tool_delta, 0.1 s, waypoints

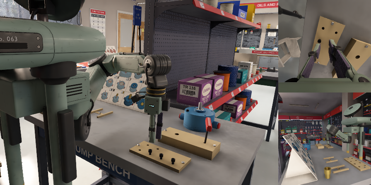R 62 324 700, 1 100 1, 34 -1 94, 25. Base. Camera 399, 1 24 97, 100 -3 0

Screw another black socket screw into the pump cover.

R508489516501501487500 B499500500
